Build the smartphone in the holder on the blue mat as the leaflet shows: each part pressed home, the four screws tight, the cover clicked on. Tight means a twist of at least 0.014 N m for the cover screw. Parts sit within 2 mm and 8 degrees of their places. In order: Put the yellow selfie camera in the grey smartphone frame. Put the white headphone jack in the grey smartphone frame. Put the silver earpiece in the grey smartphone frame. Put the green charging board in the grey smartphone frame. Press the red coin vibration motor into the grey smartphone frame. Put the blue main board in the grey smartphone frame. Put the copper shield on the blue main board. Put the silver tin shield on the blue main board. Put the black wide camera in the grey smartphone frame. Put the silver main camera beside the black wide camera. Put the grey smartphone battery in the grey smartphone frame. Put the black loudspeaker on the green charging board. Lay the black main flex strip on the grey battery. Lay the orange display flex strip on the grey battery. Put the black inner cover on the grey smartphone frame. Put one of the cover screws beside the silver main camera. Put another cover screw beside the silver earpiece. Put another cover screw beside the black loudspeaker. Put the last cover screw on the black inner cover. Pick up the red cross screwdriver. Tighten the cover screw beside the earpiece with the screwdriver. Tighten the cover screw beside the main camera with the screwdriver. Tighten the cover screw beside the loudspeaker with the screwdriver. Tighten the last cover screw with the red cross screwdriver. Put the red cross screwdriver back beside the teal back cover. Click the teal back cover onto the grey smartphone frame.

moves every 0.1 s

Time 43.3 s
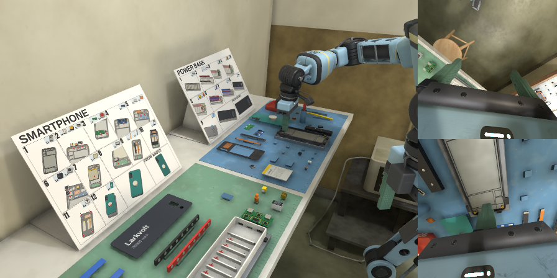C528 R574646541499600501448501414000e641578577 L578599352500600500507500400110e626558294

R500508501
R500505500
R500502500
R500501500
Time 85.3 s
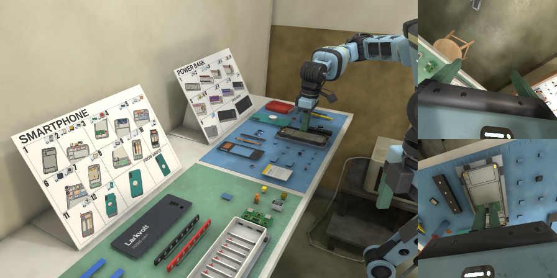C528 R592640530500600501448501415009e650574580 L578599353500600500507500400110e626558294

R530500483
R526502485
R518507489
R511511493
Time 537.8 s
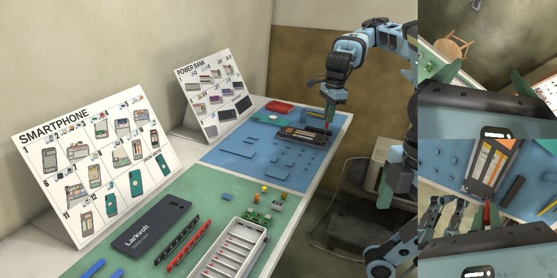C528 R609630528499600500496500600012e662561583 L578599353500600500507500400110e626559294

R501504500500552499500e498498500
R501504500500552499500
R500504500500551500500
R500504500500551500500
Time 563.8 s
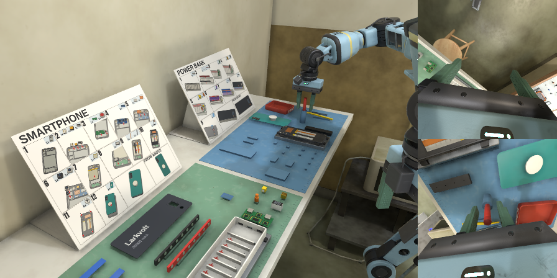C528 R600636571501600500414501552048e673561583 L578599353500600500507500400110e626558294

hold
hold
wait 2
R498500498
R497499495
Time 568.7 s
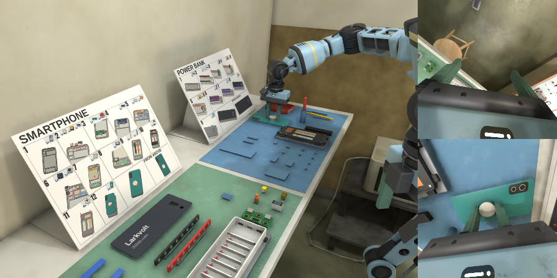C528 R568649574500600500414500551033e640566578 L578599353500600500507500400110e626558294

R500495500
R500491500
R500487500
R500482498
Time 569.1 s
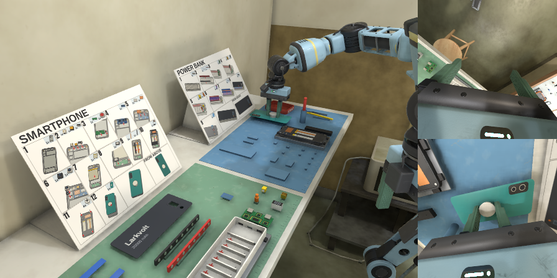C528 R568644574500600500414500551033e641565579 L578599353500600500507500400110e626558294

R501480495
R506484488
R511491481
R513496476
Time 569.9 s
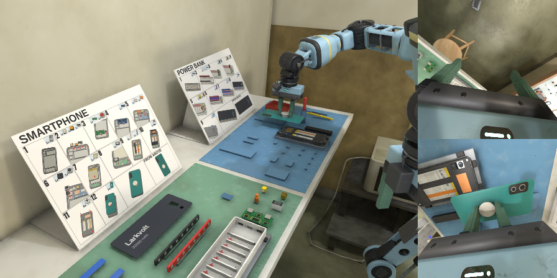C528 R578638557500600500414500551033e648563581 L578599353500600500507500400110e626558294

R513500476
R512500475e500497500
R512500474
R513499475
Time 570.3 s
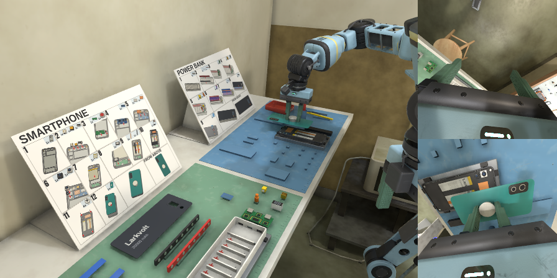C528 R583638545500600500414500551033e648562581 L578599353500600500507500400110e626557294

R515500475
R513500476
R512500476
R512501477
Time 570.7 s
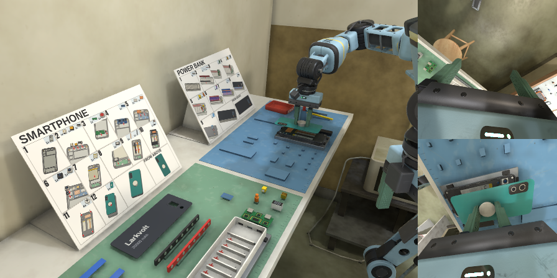C528 R589638535500600500414500551033e648563581 L578599353500600500507500400110e626557294

R511503480
R508508487
R504511494
R501509498
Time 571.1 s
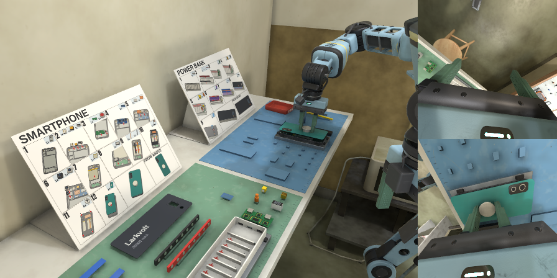C528 R592641530500600500414500551033e646564580 L578599353500600500507500400110e626557294

R500505500
hold
R500501501
hold
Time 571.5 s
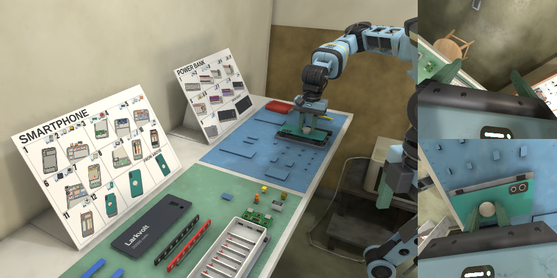C528 R592642530500600500414500551033e646565580 L578599353500600500507500400110e626557294

R499500500
hold
R500500500
R501501500
R501502500
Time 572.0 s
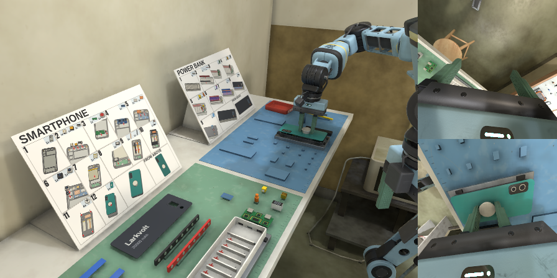C528 R592642530500600500414500551033e646565580 L578599353500600500507500400110e626557294

R500502501
R500503501
R500503501500501500500
R500502500
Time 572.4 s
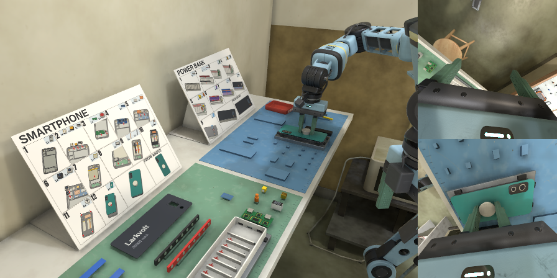C528 R592644531500600500414500551033e646565580 L578599353500600500507500400110e626557294

R500501500
hold
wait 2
R500501500
R500502500500499500500
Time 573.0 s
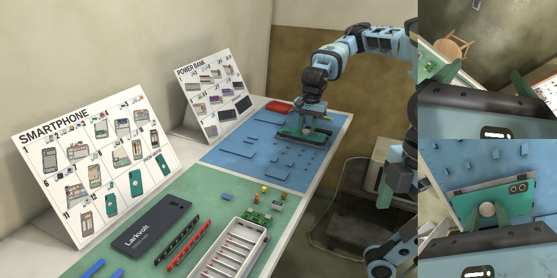C528 R592644531500600500414500552033e646565580 L578599353500600500507500400110e626557294

R500502500
R500503500
hold
R500503500
hold
R500504500
R500505500
hold
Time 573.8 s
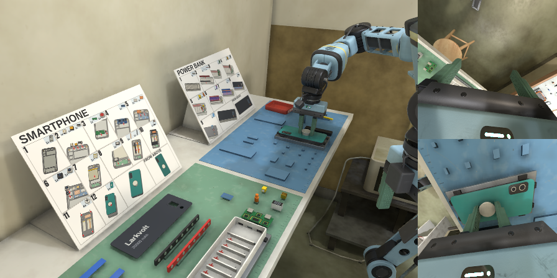C528 R592644531500600500414500551033e646566580 L578599353500600500507500400110e626557294

hold
R501506500
R501507501
hold
R501508500
R501509500
hold
R501509501
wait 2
R501507501
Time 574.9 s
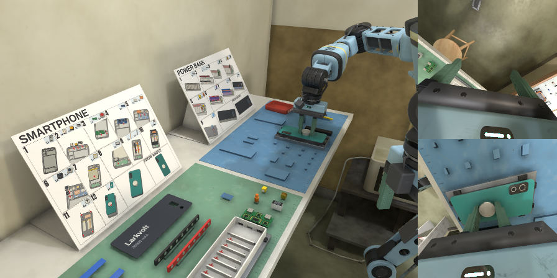C528 R592645531500600500414500551033e646566580 L578599353500600500507500400110e626557294

R500505501
R500504501
R500502501
R500501501
R500500500
R500499500
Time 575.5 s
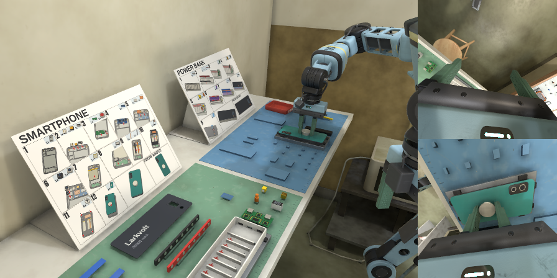C528 R592645531500600500414500551033e646566580 L578599353500600500507500400110e626557294

R500498500
hold
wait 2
R500500500
R500501500
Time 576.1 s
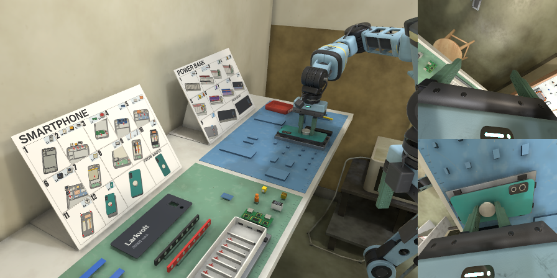C528 R592644531500600500414500551033e646566580 L578599353500600500507500400110e626557294

hold
R501501500e498497500
R501501500
hold
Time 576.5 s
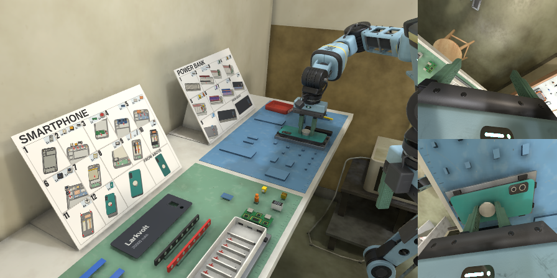C528 R592645531500600500414500551033e646565580 L578599353500600500507500400110e626558294

hold
hold
R500501500500500499538
hold
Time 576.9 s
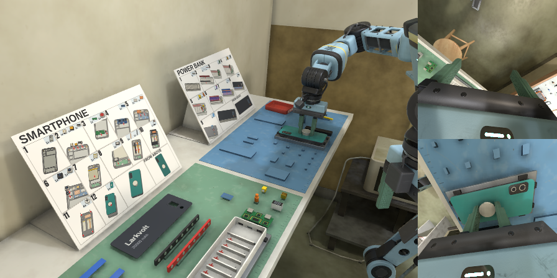C528 R592645531500600500414500551039e645565580 L578599353500600500507500400110e626558294

hold
hold
hold
hold
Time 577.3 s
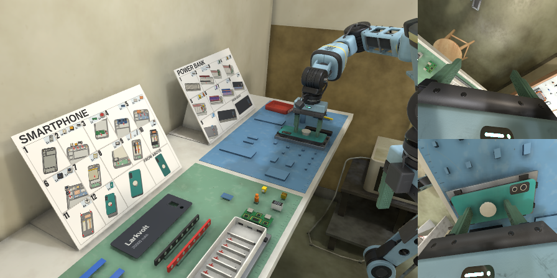C528 R592645530501600500414500551070e645565580 L578599353500600500507500400110e626558294

hold
R499500501
hold
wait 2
R500498500
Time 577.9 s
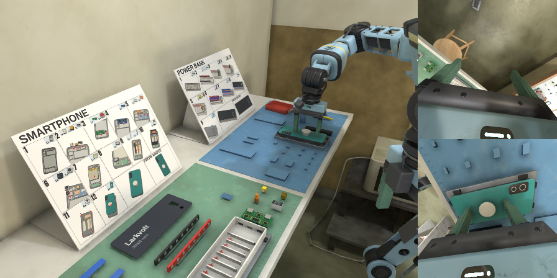C528 R592644531501600500414500551071e645565580 L578599353500600500507500400110e626558294

R500495500
R500490500
R500486500
R500481500
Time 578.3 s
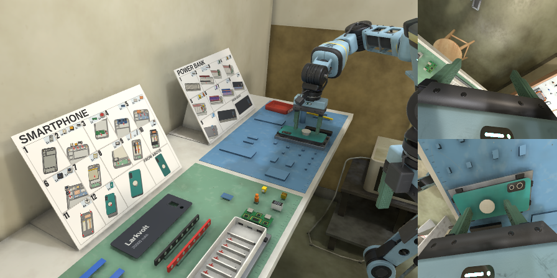C528 R592640531501600500414500551071e646564580 L578599353500600500507500400110e626558294

R501477500500500500540
R503474499
R506472499
R510472497
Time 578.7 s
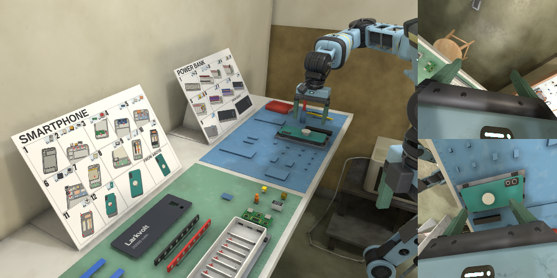C528 R593629531500600500414500551100e649561581 L578599353500600500507500400110e626558294

R512473496
R513476496
R512479496
R510483496
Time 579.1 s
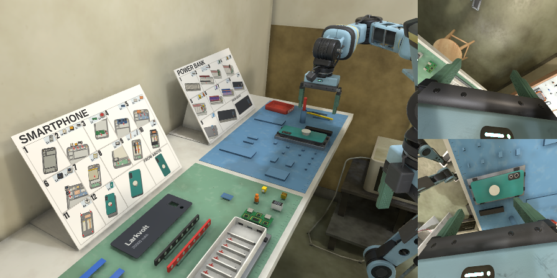C528 R598618529500600500414500551110e654558582 L578599353500600500507500400110e626558294

R508487497
R505491498
R503494499
hold
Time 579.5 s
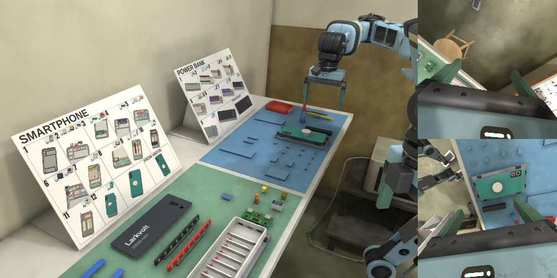C528 R601614528500600500414500551110e655557582 L578599353500600500507500400110e626558294

hold
R500500500
hold
hold
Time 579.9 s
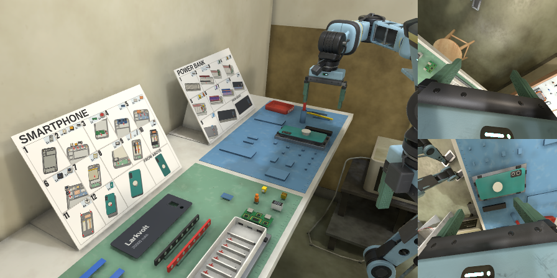C528 R601614528501600500414500551110e655557582 L578599353500600500507500400110e626558294

hold
hold
hold
hold
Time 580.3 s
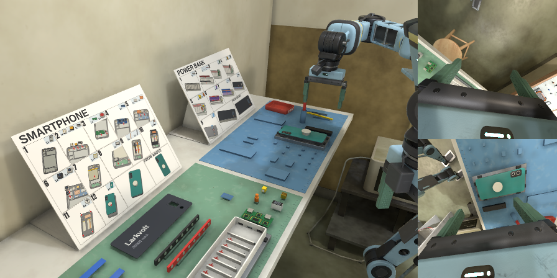C528 R601614528501600500414500551110e655557582 L578599353500600500507500400110e626558294

done
